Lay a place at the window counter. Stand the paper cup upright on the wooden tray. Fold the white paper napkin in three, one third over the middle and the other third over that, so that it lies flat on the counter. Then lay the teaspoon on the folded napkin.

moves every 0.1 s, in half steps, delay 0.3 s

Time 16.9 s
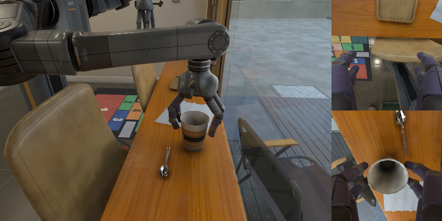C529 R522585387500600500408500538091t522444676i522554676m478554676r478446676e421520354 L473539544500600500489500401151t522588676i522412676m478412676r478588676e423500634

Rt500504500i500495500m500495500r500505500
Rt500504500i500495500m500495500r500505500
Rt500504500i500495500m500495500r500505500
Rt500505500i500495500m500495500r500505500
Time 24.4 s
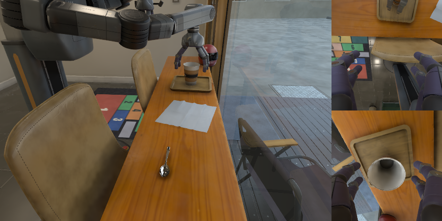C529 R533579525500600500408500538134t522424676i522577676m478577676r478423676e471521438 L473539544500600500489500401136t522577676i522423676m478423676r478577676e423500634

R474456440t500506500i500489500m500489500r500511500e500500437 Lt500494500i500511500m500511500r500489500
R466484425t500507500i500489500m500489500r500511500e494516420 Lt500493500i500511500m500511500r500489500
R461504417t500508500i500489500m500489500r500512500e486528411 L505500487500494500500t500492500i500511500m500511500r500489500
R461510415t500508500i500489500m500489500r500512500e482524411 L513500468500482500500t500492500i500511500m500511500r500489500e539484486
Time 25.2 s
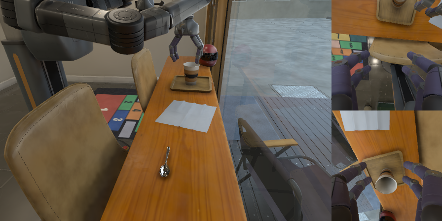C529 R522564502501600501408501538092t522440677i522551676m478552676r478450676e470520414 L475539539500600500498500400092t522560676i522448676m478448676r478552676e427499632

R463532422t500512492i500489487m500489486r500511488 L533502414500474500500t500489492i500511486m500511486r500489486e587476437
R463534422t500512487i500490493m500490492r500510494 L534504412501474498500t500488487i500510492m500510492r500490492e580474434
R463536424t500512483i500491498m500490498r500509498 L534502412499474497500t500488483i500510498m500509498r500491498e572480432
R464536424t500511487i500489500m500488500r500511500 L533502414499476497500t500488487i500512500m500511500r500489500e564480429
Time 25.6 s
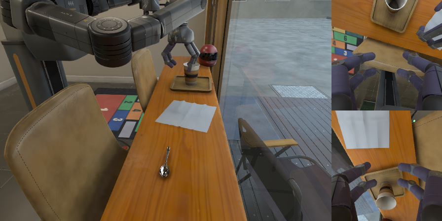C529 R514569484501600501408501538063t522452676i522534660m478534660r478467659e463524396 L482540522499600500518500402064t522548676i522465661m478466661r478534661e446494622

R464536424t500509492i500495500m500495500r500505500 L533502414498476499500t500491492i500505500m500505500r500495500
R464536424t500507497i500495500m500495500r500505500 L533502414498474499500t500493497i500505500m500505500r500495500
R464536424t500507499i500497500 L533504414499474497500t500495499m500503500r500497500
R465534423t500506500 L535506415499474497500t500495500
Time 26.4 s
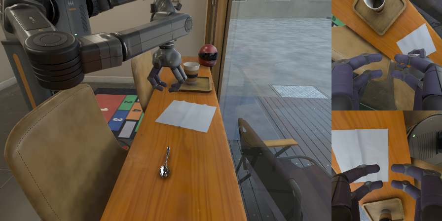C529 R499585451500600500408500538023t522477656i522519656m478519656r478481656e438528367 L497542484499600501555501416025t522525656i522481656m478481656r478519656e474486589

R483532464t500501499i500498499m500498499r500502499 L513584468498474499500t500501500i500501500m500501500r500499500e513526475
R487524477t500504499i500495498m500495498r500505498 L510590484498474499500t500497499i500504498m500503498r500497498e508528488
R494514487t500501502i500504502m500504502r500497502 L505592491499474497500t500498501i500498501m500498501r500502501e506532494
L504594493499474497500e506532489
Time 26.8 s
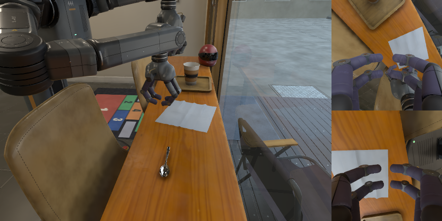C529 R493593437500600501408500538017t522480655i522515654m478515654r478484654e424527357 L502554470499600501570501428019t522521655i522483655m478483655r478517655e481489575

Rt500499501r500496502 L503592491498474499500e506534489
L503590491498474499500
R500500500 L503584492498476499500m500499500r500501500
L502572494500476500500
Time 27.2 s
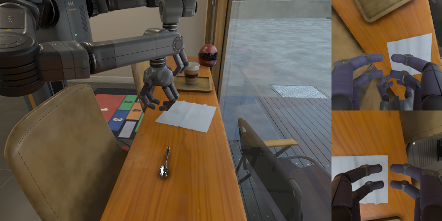C529 R491596435500600500408500538017t522482656i522518656m478518656r478483655e421527356 L503575468500600501583500444017t522519656i522482656m478483656r478517656e483496571

L502552494500480500500
L501536496
L503522499
hold
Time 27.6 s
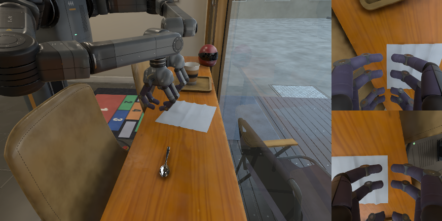C529 R491596435500600500408500538019t522481656i522519656m478519656r478482656e421526356 L504592466499600500592501460018t522519656i522482656m478482656r478518656e484503568

hold
hold
hold
R498520499 L498520499
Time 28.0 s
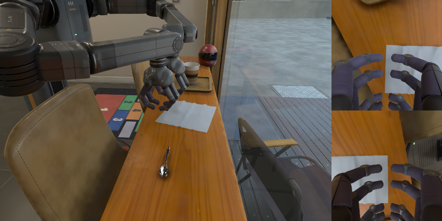C529 R492596435500600500408500538019t522481656i522519656m478519656r478482656e421526356 L504596465499600500592501462018t522519656i522482656m478482656r478519656e484506566

R496540499 L499540497
R496546499 L499548496
R499542497 L501542496
R498532499 L498532499
R498520499 L497520501
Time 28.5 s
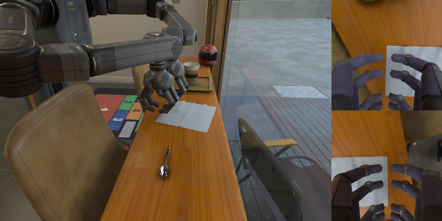C529 R491600435500600500408500538019t522481656i522519656m478519656r478482656e421528356 L504600465499600500592501462018t522519656i522482656m478482656r478519656e484508566

R500508500
L500502500
R500500500
hold
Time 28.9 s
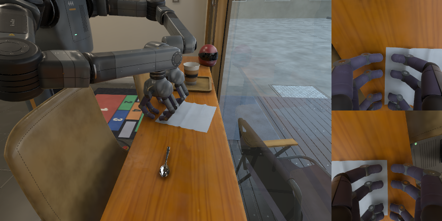C529 R491608435500600500408500538019t522481656i522519656m478519656r478482656e420530356 L504608465499600500592501462018t522519656i522482656m478482656r478519656e484511564

hold
R500502500 L500502500
R500504500
L500504500t500501500
hold
R500504500
Rt500500501r500499501 L500504500
R500506500
Li500499500
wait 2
Rt500505500i500495500m500495500r500505500 Lt500496500i500504500m500505500r500496500
R500504500
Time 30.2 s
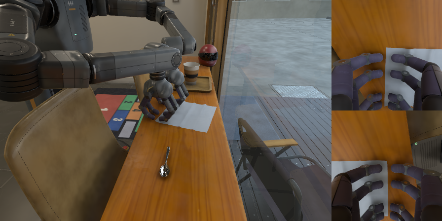C529 R491608435500600500408500538018t522482656i522519656m478519656r478482656e420530356 L504608465500600500592500462018t522518655i522482656m478482656r478518655e484511564

Ri500495500m500495500 Lt500496500i500505500r500496500
Rt500503500i500495500m500495500r500505500 L502504501t500497501i500504501m500505501r500496501
Ri500495500m500495500 Lt500497501i500504501r500496501
R500506500t500503500m500495500r500504500 Lt500497501i500504501m500505501r500496501
Rt500503500i500496500m500495500r500504500 L499506502t500497500i500505500m500505500r500495500
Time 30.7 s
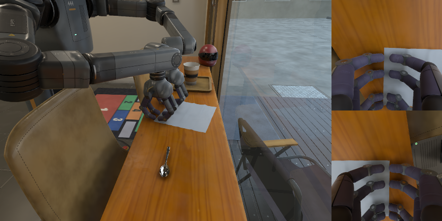C529 R491608435500600500408500538008t522487655i522514656m478514656r478487655e420530356 L504608465500600500592500462009t522514655i522486655m478486655r478514655e484512564

Rt500503501i500496501m500496501r500504501 Lt500496500i500505500m500505500r500495500
Rt500503501i500496501m500496501r500504501 Lt500496500i500505500m500505500r500495500
Rt500504500i500496500m500495500r500504500 L502504501t500496500i500505500m500505500r500495500
R501506498t500504500i500495500m500494500r500505500 L502506501t500501500i500506500m500506500r500498500
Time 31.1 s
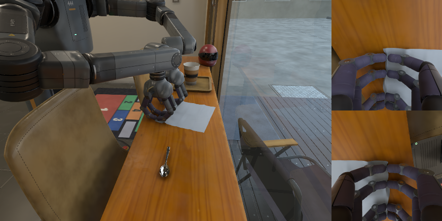C529 R491608435500600500408500538000t522490655i522509655m478508655r478491655e420530356 L504608465500600500592500462000t522510655i522491656m478492656r478509656e484512564

Rt500500499i500499499m500494499r500506499 Lt500498498i500505497m500505497r500495497
Rt500502498i500495497m500496497r500504497 Lt500494496i500509494m500511494r500490494
R501506498t500506495i500490493m500490493r500510493 L502506501t500490494i500513490m500515490r500484490
Rt500510494i500485491m500485490r500515490 Lt500489494i500514490m500516490r500484490
